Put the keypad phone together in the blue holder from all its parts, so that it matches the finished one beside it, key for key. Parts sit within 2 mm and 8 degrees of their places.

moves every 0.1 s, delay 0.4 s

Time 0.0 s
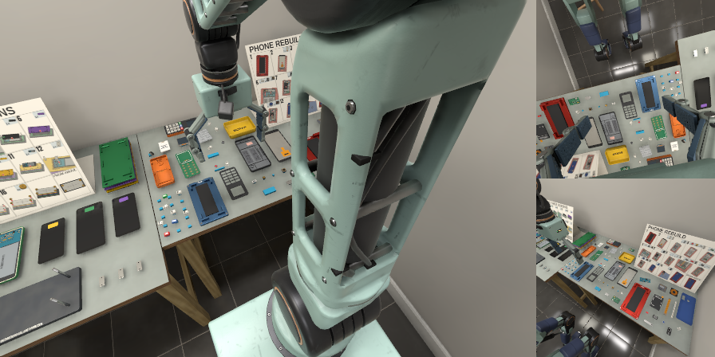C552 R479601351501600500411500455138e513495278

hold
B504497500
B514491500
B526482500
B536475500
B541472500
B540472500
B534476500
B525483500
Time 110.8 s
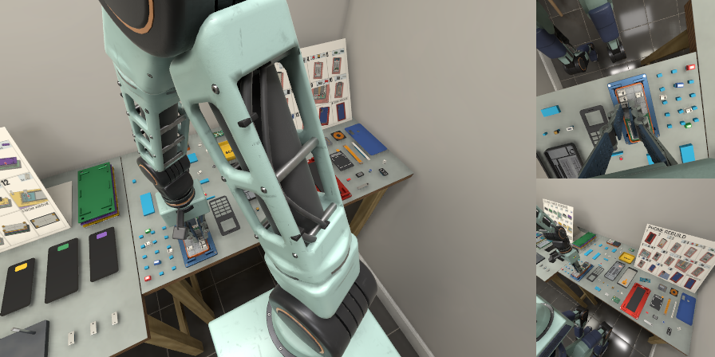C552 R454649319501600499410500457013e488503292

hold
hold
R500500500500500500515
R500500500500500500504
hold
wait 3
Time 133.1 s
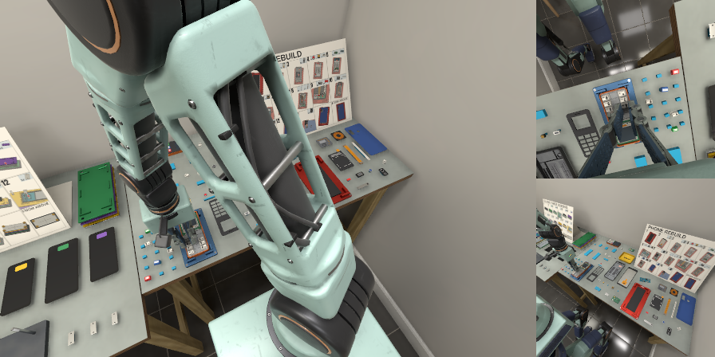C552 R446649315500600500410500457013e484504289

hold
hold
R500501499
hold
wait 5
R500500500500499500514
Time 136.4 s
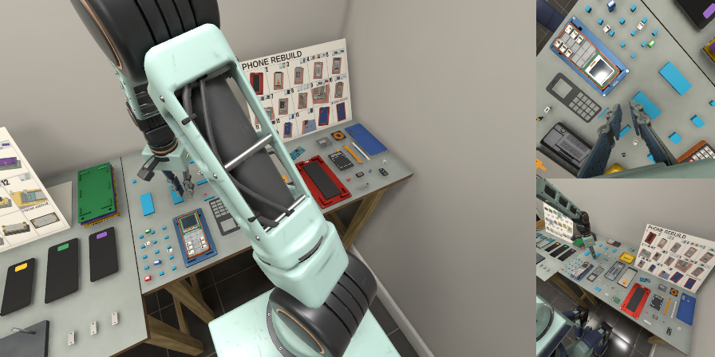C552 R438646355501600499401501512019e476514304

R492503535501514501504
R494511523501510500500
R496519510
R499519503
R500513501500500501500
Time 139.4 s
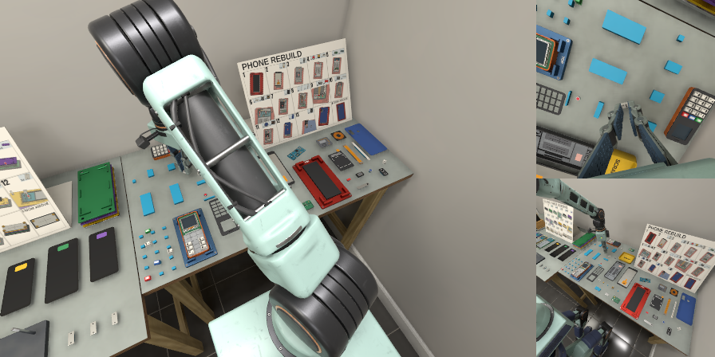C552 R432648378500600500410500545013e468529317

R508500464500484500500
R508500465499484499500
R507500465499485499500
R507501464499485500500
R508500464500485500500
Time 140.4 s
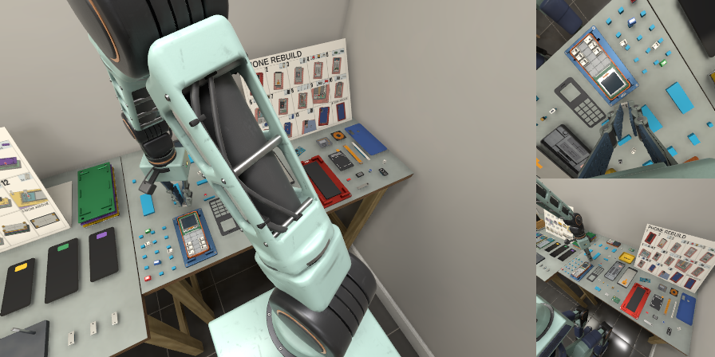C552 R440646342500600500400500492013e478511299

R507501469500487500500
R505503477499489500500
R503507487
R501509495
R500506499
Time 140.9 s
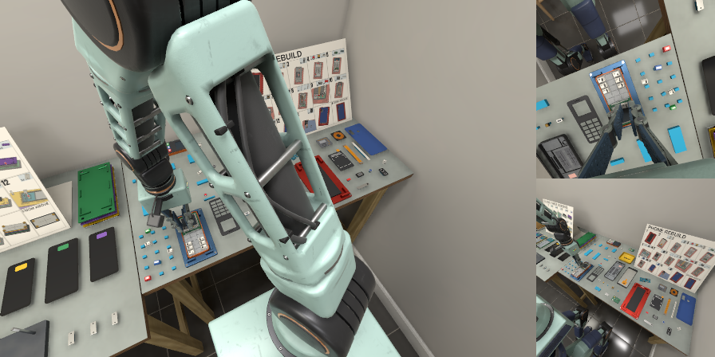C552 R444645325501600500406501466013e484505291

R500502500500500500500
R500500500
hold
hold
R500501500
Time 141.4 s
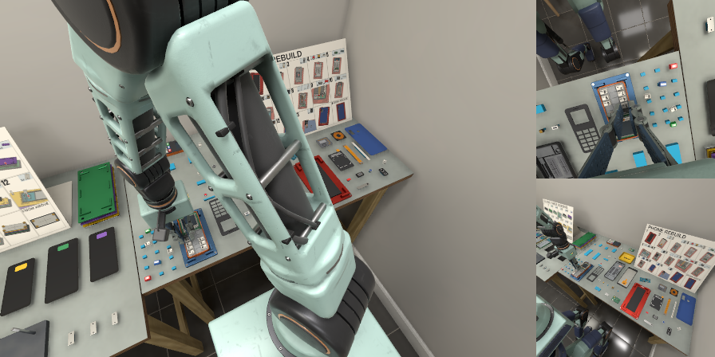C552 R445648318501600499410500457013e484505290

hold
R501502500
R501502500
R500502500
R500502500
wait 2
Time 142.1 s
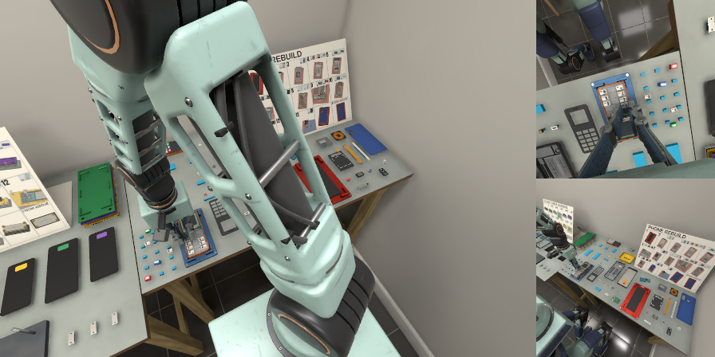C552 R445649318501600500410500457013e483505290

hold
hold
hold
R500500500500500500514
R500500500500500500504
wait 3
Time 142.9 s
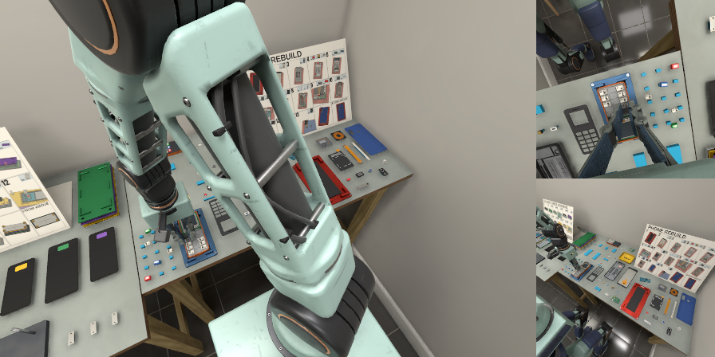C552 R445650318501600500410500457013e483505291

hold
R499495500
R498490501
R491491503
R483494505
R476498507
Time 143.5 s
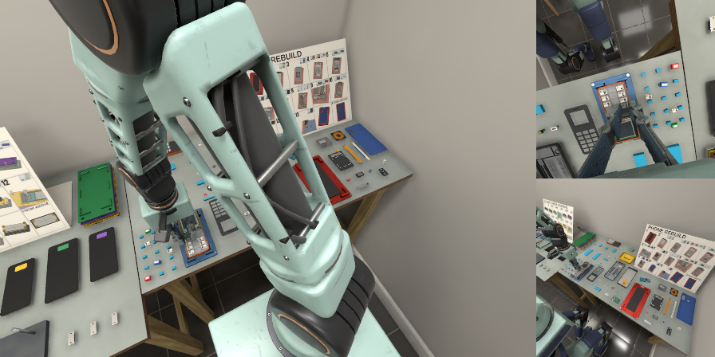C552 R445649318501600500410500457017e483505291

R471500509500499500500
R469501510
R469501510500499500505
R469501510
R468501509
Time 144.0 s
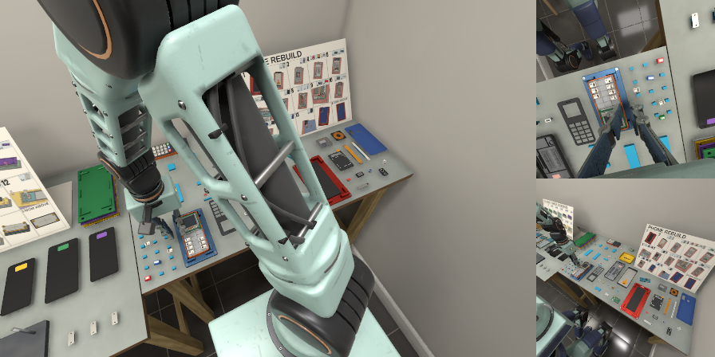C552 R437646321501600500410500457017e482506290

R469502509500500501497
R472504509
R481510507
R491516503
R498515501
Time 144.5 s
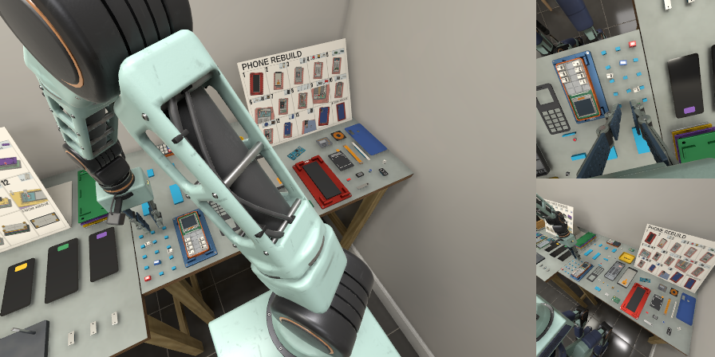C552 R420646326501600499410501456022e472512294

R500510500
hold
R500501500
hold
hold
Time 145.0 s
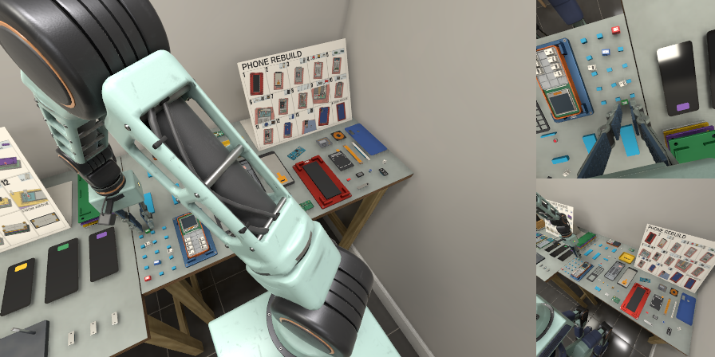C552 R413652328501600499410500456019e465519297

hold
R500501500
R500502500500499500500
R500503499
R500503499
R500503500
hold
R500502500
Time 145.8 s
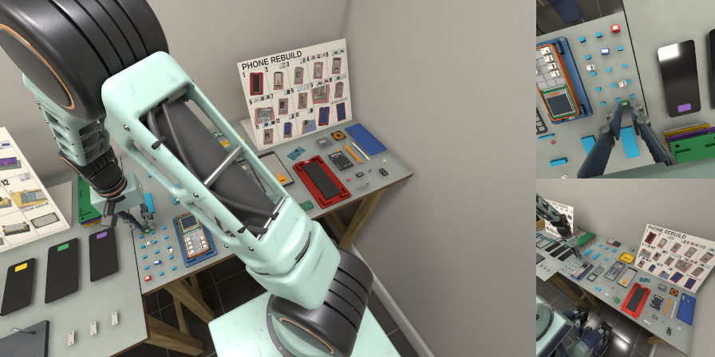C552 R413654328500600499411500455019e464519298

hold
hold
hold
R501500500500500500490
hold
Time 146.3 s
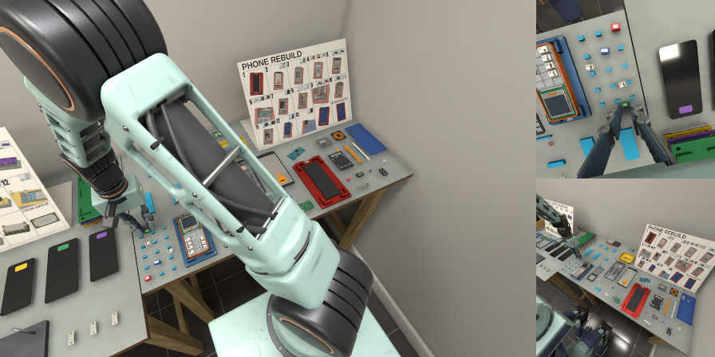C552 R413655328500600499411500455019e464520298

hold
hold
hold
hold
R500495500
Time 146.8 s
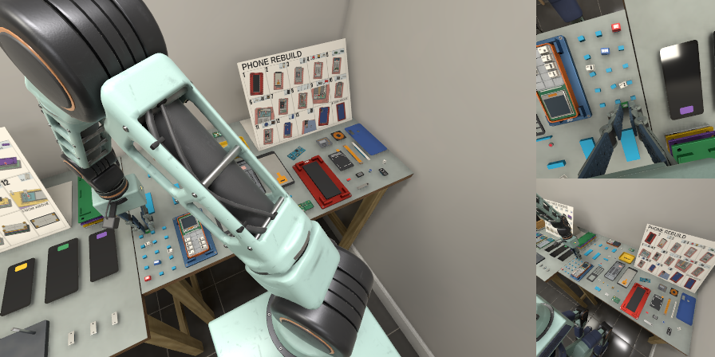C552 R413655328500600499411500455013e464520298

R500490500
R500483500
R503478500
R512482498
R522490495500501499500
R528496493
R530499492
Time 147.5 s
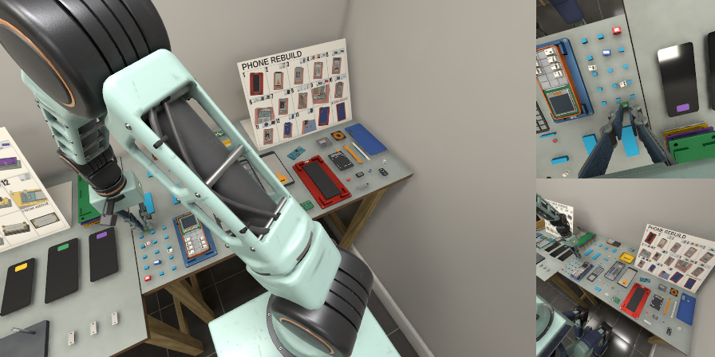C552 R413651328500600499411500455013e466518297

R531500493
R531500493
R532500493500501500500
R531501493
R526503494
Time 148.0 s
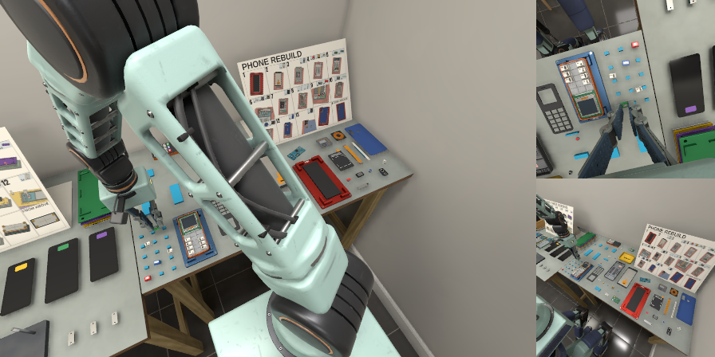C552 R425645325501600500410500456013e474511293

R519505496
R510507498
R503507499500500499500
R500505500
hold
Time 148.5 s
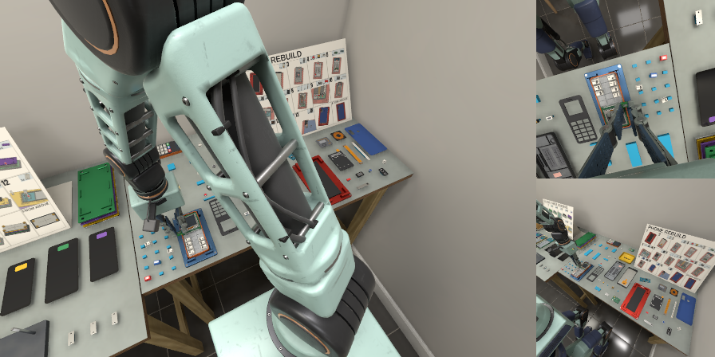C552 R441646322500600500410500457013e483505291

R500500500
hold
hold
hold
R501501500
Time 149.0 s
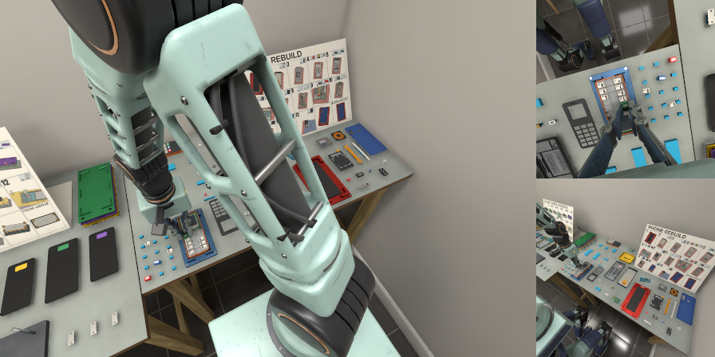C552 R443649321501600500410501457013e482506292

hold
R501502500
hold
R500501500
hold
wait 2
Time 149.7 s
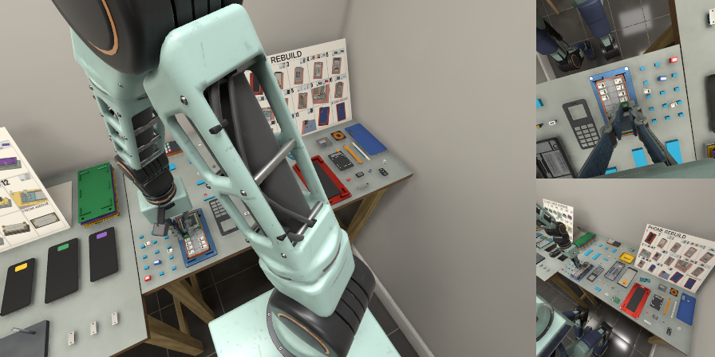C552 R444649321501600500410501457013e482506292

hold
hold
R500501500
hold
hold
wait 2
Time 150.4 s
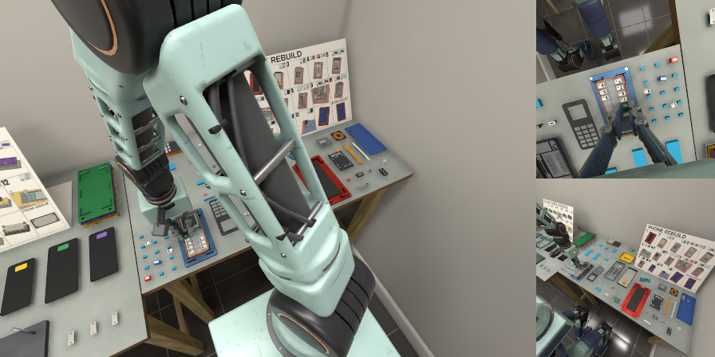C552 R444649321501600500410501457013e482506292

hold
hold
R500500500500500500514
R500500500500500500504
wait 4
R500493501
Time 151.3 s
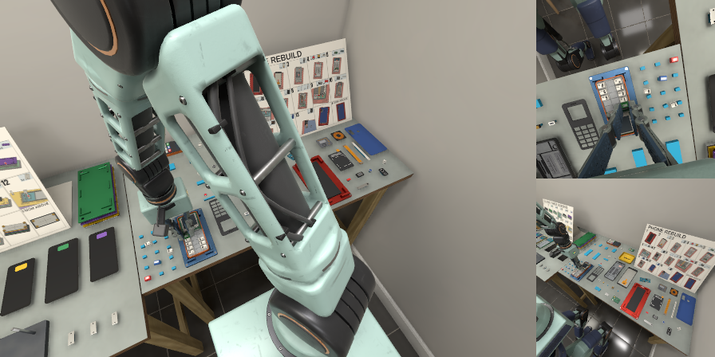C552 R444649321501600500410501457018e482506292

R501486502500501500500
R510484506500505500500
R522487512500509500500
R533492518500513500500
R540496522500515500500
R541499522500516500500
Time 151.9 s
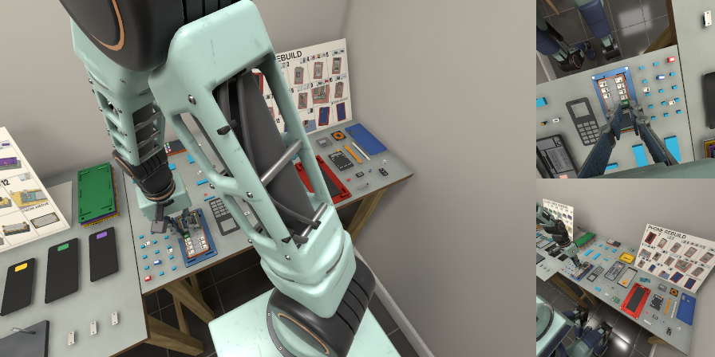C552 R444646322501600500409501458017e484505291

R542499522500517500500
R542499522500517500500
R543499522500517499504
R542499523500517499500
R541499523500517499500
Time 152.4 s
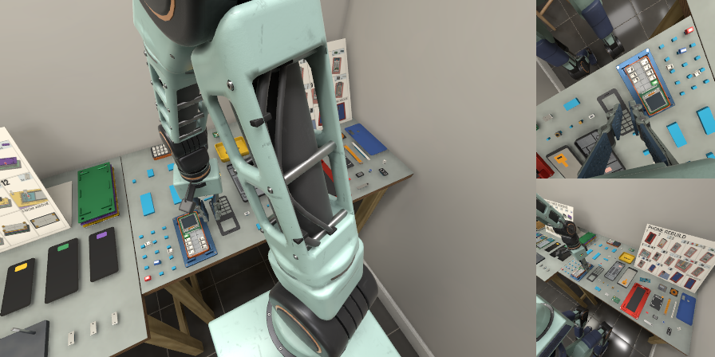C552 R461643331500600500402500480017e493501291

R542499523501517499497
R542499522501517499500
R542499522500516500500
R542499522500516500500
R542498523500517499500
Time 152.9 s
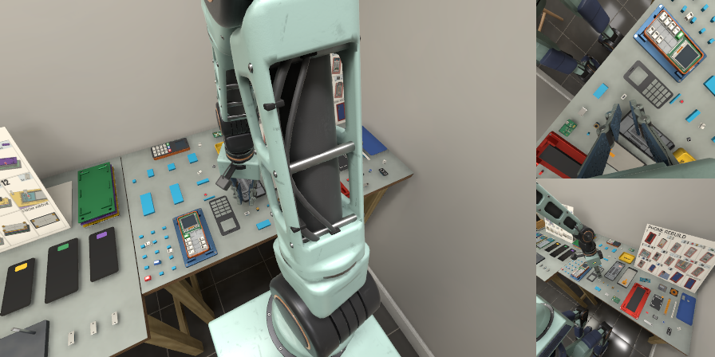C552 R486642345500600499401500515021e500501295

R541498522500517499500
R542499522501517499500
R542499520501516499504
R542500519500516500500
R541501519500517500500
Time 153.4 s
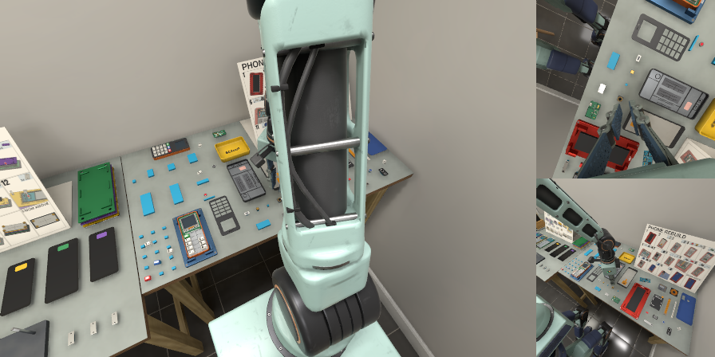C552 R509641357500600499411500545018e506502302

R541501519500517499497
R540501519501517499500
R540501519501517499500e507512520
R540501519500516500500
R539501519500516500500
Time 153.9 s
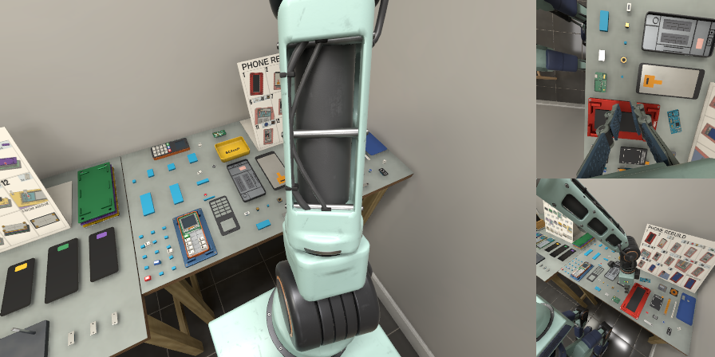C552 R532641368499600499429500571022e511506311

R541501518501517499500
R540501518501517499500
R540501518501516500500
R540501518501516500500
R540501518501517499500
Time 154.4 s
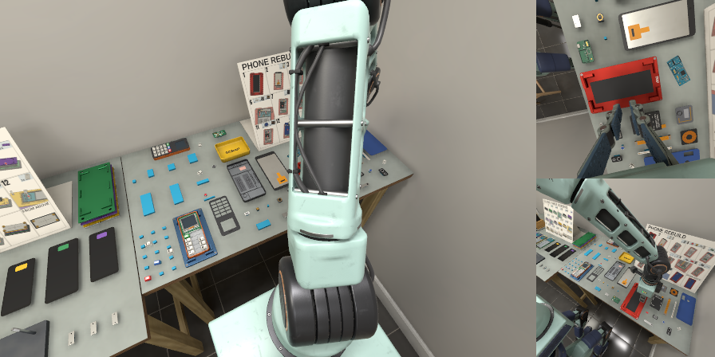C552 R553642378499600499455501589019e517514322

R540501519500517499500
R540502519500516500500
R536504516501514500500
R529507513501510500500
R521508510501506499500
